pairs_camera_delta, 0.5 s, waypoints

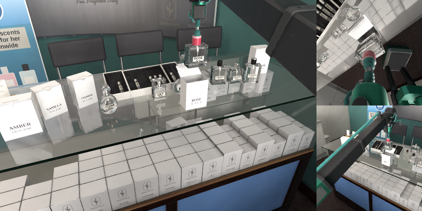R 122 -220 683, 3 86 50, 99 4 -13, 0. Camera 1325, -4 -86 -50

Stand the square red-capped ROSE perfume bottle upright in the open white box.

position x=+2 y=+73 z=+41 rotation rx=+0.0 ry=-0.4 rz=-0.3
